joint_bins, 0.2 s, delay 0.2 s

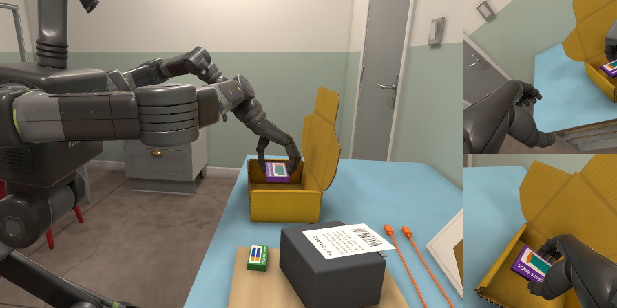R joints 102 10 -90 84 57 -81 77, 591 43 76, 0 -1 -100, 100 0 0, 49, tips 14 16 124, 21 80 125, 4 80 125, -12 80 122, -28 76 109. L joints 131 76 -105 127 70 -68 64, 484 291 171, 16 -13 -98, -98 -11 -14, 70, tips 15 -4 125, 21 -89 126, 4 -89 125, -13 -90 121, -27 -90 109. Torso joints 182. Base. Camera 508 -766 356, -4 96 -29, 100 4 0

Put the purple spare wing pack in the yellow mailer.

122 128 125 128 122 132 131 90 128 128 128 128 128 128 128 128 128 128 128 128 128 128 128 128 128 128 128 128 128 128 185 128 128 128 128 128 128 128 128 128 128 128 128 128 128 128 128 128 128 128
